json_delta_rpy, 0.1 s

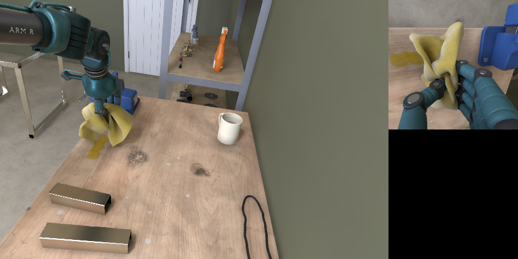R 703 -213 120, 33 1 -94, 94 2 33, 0, tips 0 -14 144, 35 -4 144, 12 3 148, -12 1 147, -35 -4 144. Camera 10 -494 552, 83 -1 -56, 7 -99 13

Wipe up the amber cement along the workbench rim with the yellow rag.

{"arm": {"position": {"x": 1.2, "y": 2.8, "z": -21.8}}}
